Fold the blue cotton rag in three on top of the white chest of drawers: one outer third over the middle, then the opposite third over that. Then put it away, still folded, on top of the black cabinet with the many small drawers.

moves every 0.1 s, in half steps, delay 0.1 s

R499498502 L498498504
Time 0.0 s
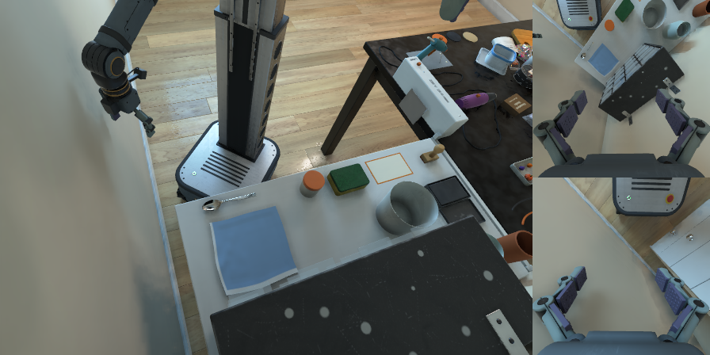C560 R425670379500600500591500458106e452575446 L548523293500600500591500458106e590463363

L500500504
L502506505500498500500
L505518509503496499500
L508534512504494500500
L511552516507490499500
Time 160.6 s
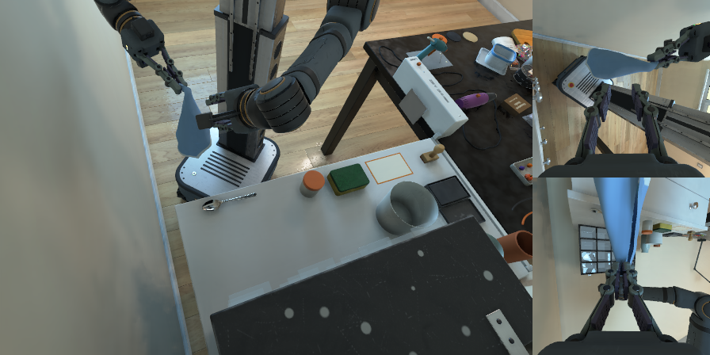C560 R465615370567533433571500571003e460564475 L488616352451571550469432566035e554574396

hold
hold
hold
hold
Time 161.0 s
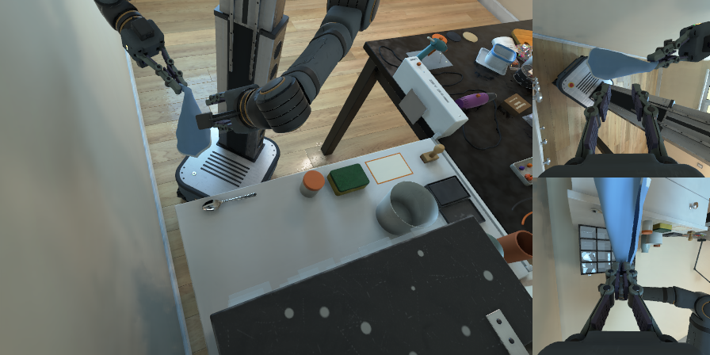C560 R465615370567533433571500571003e460564475 L488616352451571550469432566035e554574396

hold
hold
hold
hold
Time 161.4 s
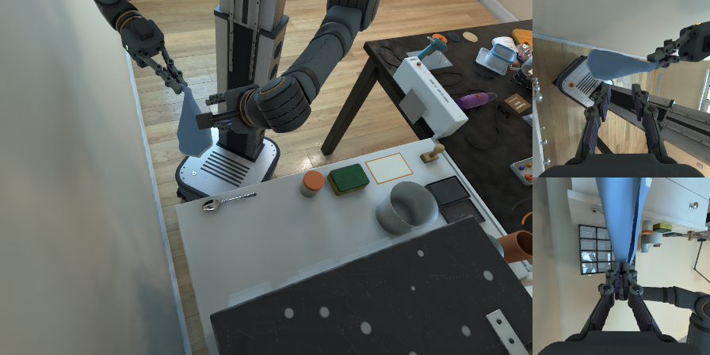C560 R465615370567533433571500571003e460564475 L488616352451571550469432566035e554574396

hold
hold
hold
hold
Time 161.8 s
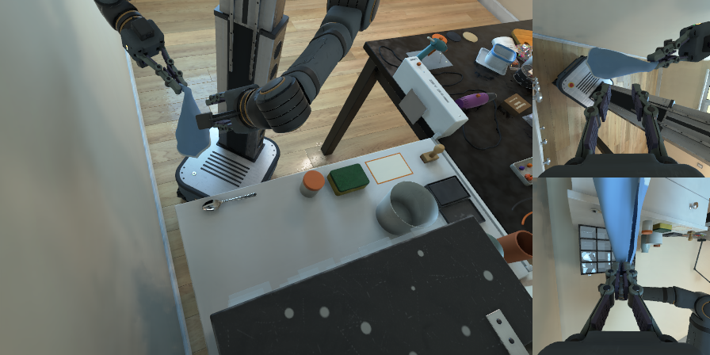C560 R465615370567533433571500571003e460564475 L488616352451571550469432566035e554574396

hold
hold
hold
hold
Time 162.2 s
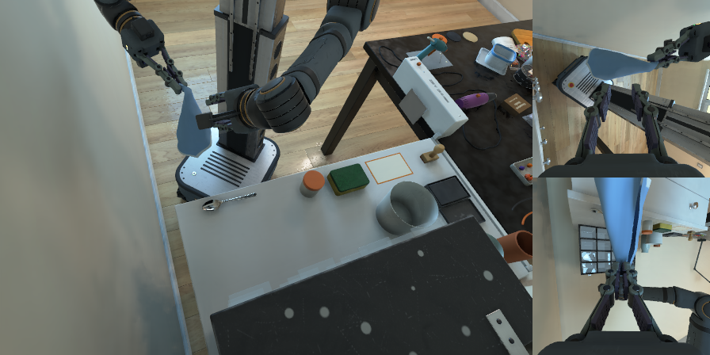C560 R465615370567533433571500571003e460564475 L488616352451571550469432566035e554574396

hold
hold
hold
hold
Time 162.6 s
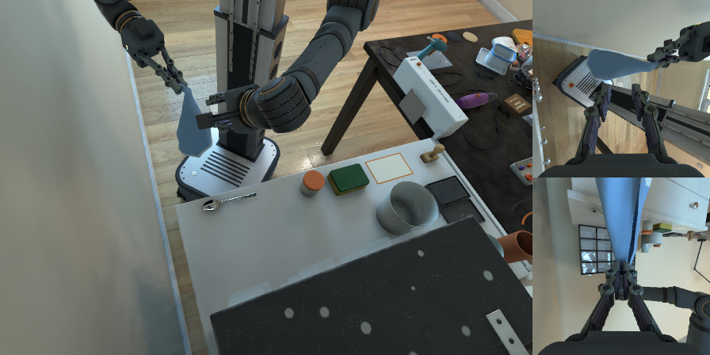C560 R465615370567533433571500571003e460564475 L488616352451571550469432566035e554574396

hold
hold
hold
hold
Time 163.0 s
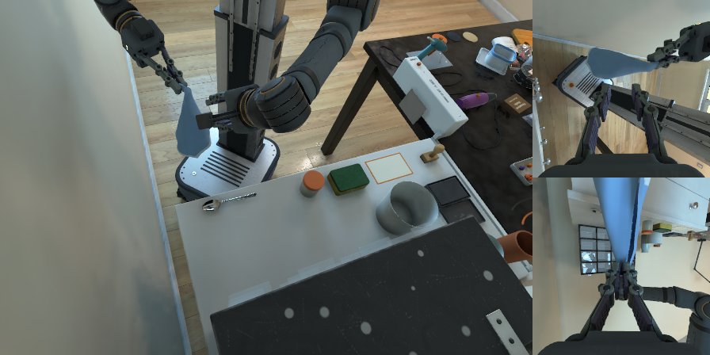C560 R465615370567533433571500571003e460564475 L488616352451571550469432566035e554574396

hold
hold
hold
hold
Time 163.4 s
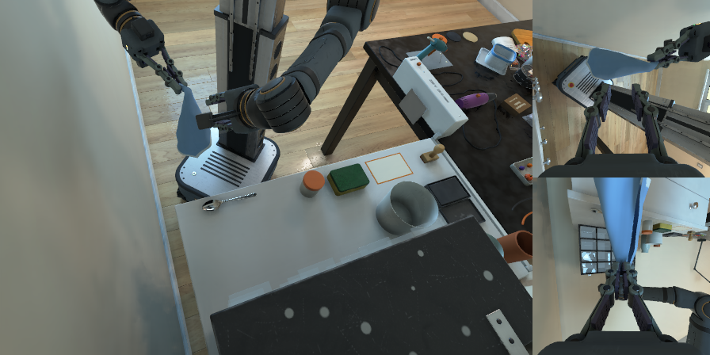C560 R465615370567533433571500571003e460564475 L488616352451571550469432566035e554574396

hold
hold
hold
hold
hold
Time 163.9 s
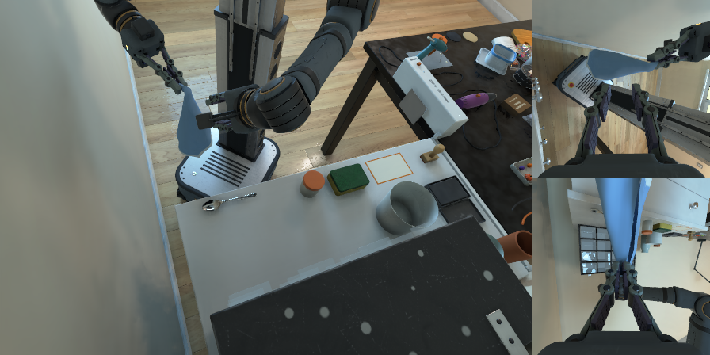C560 R465615370567533433571500571003e460564475 L488616352451571550469432566035e554574396

hold
hold
hold
hold
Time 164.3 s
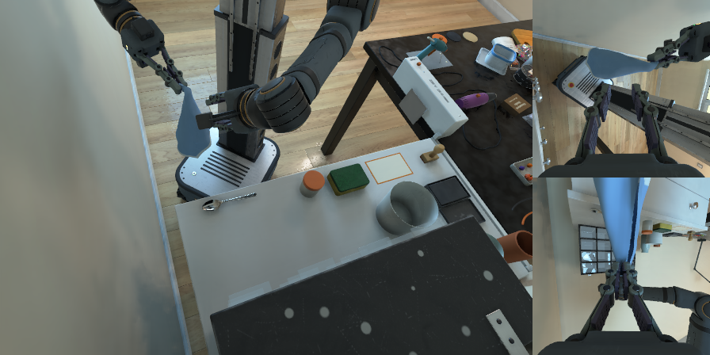C560 R465615370567533433571500571003e460564475 L488616352451571550469432566035e554574396

hold
hold
hold
hold
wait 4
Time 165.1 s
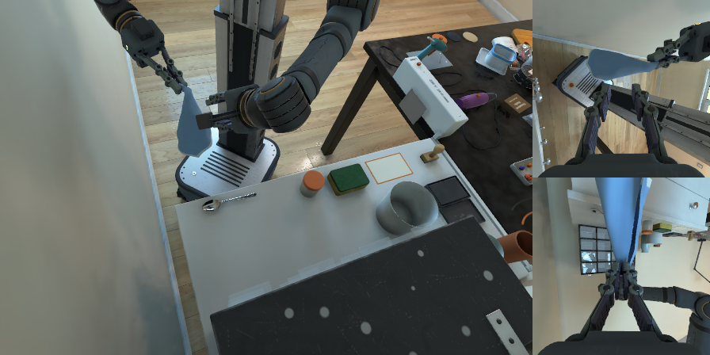C560 R465615370567533433571500571003e460564475 L488616352451571550469432566035e554574396

hold
hold
hold
hold
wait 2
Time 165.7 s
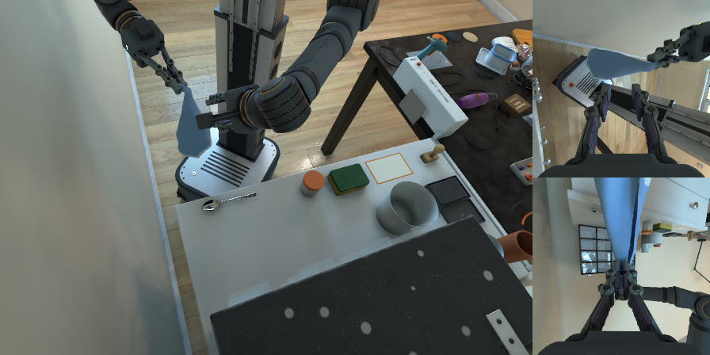C560 R465615370567533433571500571003e460564475 L488616352451571550469432566035e554574396

hold
hold
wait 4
R501498503505502494500 L499500502497504501509
R501498503512506488500 L500502500496506505500
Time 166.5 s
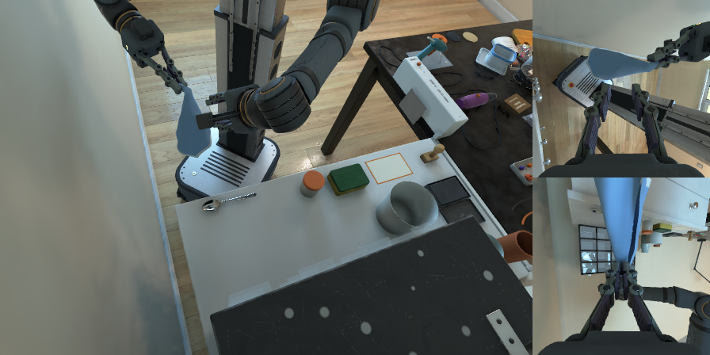C560 R465615370567533433571500571003e460564475 L488616352451571550469432566035e554574396

R499498502517508481500 L500502500494510508500
R499498502520510480500 L500502500493510510500
R499500502520510480500 L500502500491510511500
R501500503521512479500 L500502500491510511500
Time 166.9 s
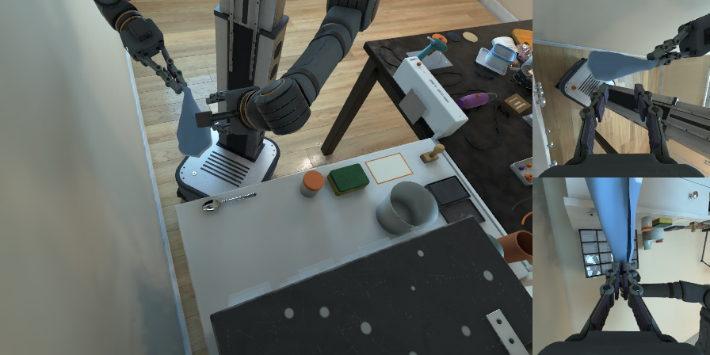C560 R465615370567533433573487567003e460564475 L488616352451571551475433569044e553574395

R501500503523512478500 L502502501491512511500
R501498503524512476500 L503502499492512512500
R499498502524512476500 L501502498492514514500
R499498502524512476500 L499502497490514513500
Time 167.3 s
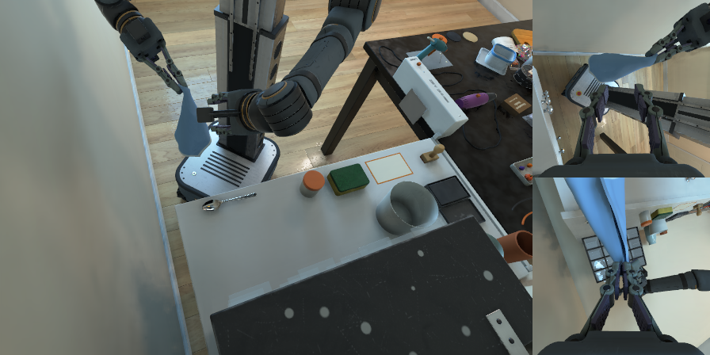C560 R465616370567533433575468558003e461564475 L488617352449570550485435575044e554574395

R500498500525512474500 L498502499489514515500
R500498500525512474500 L498502499489514515500
R501498503528512473500 L500504500489514515500
R501500503528514473500 L501504498489514515500
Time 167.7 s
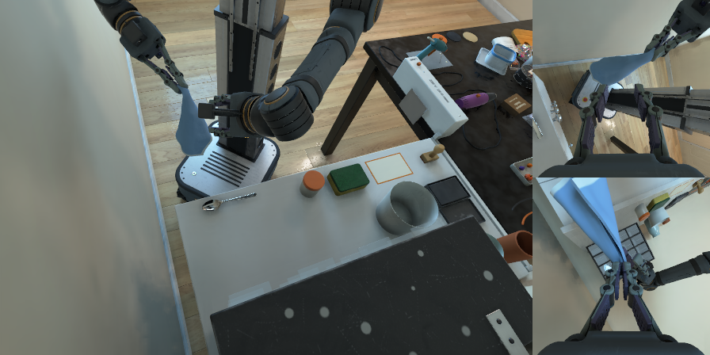C560 R465615370567533433572448546003e460564475 L488618351447568551497439579044e555574395

R499498502528514473500 L501504498489514515500
R499500502528514471500 L501502498489516515500
R499498502528514471500 L501502498489516515500
R501500503528514471500 L501502498489516515500
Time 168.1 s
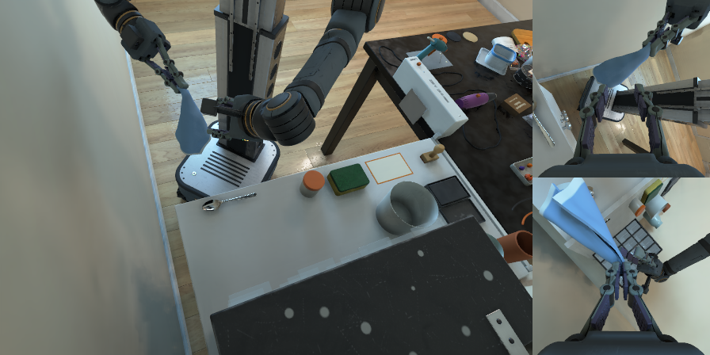C560 R465615370567533433565430529003e460564475 L488619351446567551510445583044e555573394

R499498502528514471500 L502504496489516515500
R500498504528514471500 L502502496488516517500
R499498502528514471500 L502504496488516517500
R499498502528514471500 L499504497488516517500
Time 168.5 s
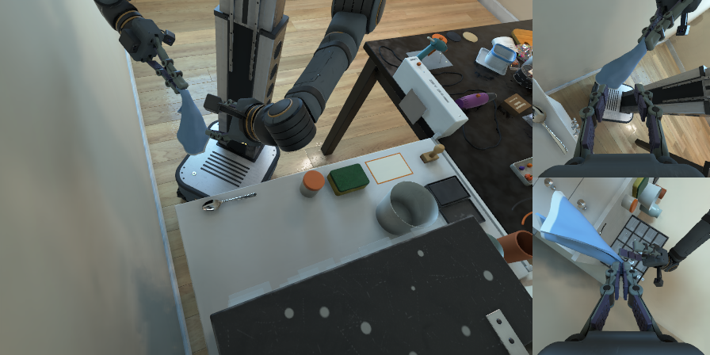C560 R465615370567533434552415510003e460564475 L488619350445565552524452585044e556573392

R499498502528514471500 L498504499487516514500
R501498503528514471500 L500502500489516515500
R501500503528514471500 L500502500489514515500
R499500502528514471500 L501502498488514517500
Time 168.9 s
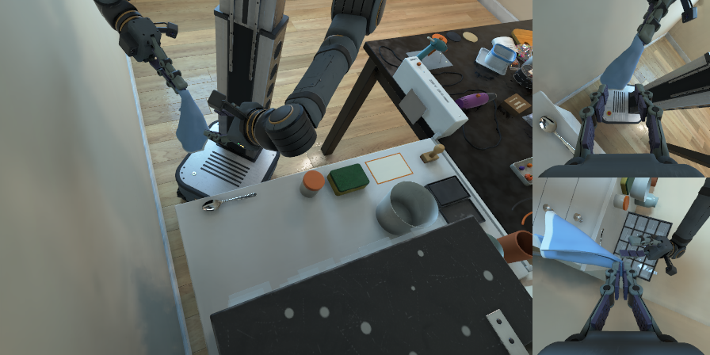C560 R465615370567533434536407490003e460564475 L488620349444563553537462585044e555573392

R499500502528514471500 L501502498488514517500
R499498502528514471500 L502504496489516515500
R499498502528514473500 L501504498490516513500
R499498502528514473500 L499502497489514515500
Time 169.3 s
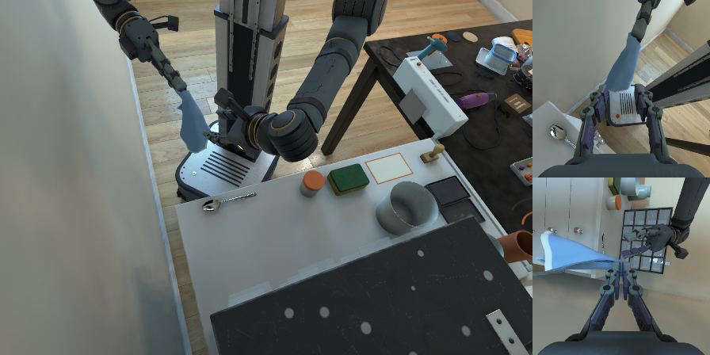C560 R465616370567533434517406470003e460564475 L489621348442561554548472583044e555573390

R499498502527514475500 L498502499489514515500
R501498503525512474500 L498502499490514513500
R501498503524512476500 L500502500490514513500
R501500503524512476500 L501502498490512513500
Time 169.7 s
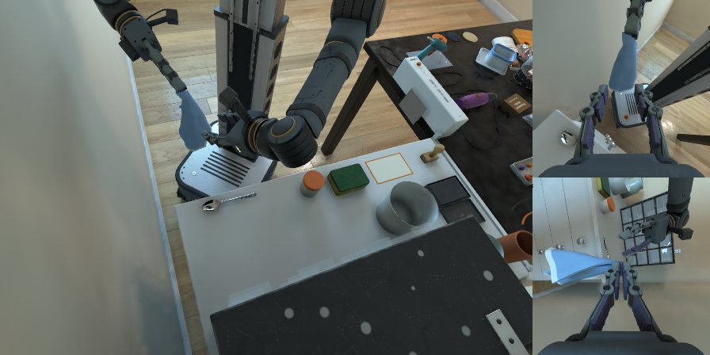C560 R465615370567533434499411454003e460564475 L488622348442560555558482580044e554573389

R499498502523512478500 L499502497491512511500
R499498502521510477500 L499502497491512511500
R499498502521510479500 L500502500491512509500
R499498502520510480500 L502502501493510510500
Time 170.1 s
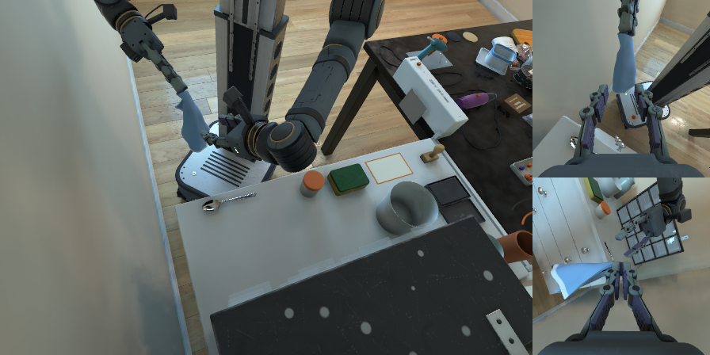C560 R465615370567533434482420442003e460564475 L488622347442559556565491576044e553574388

R501498503519510482500 L500500500493510510500
R501498503516508483500 L502500501494508508500
R501500503512506488500 L502500501495506506500
hold
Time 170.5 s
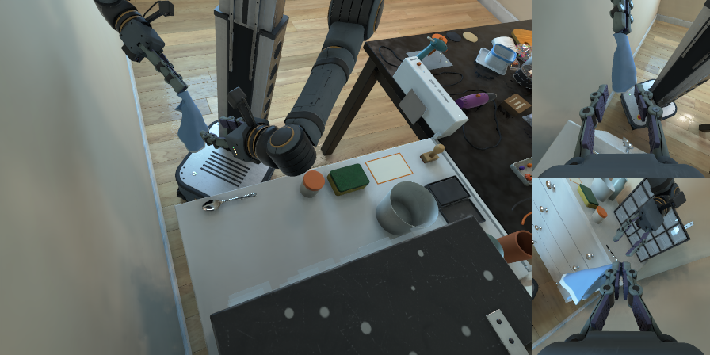C560 R465615370567533434470431435003e460564475 L488623347442557558570499572044e553574387

L499498502
R498498504
hold
hold
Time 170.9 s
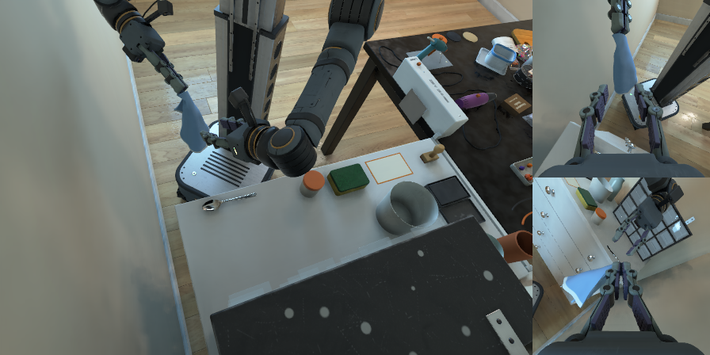C560 R465615370567533434467433433003e460564475 L489623346442557558571500571044e553574387

hold
hold
hold
hold
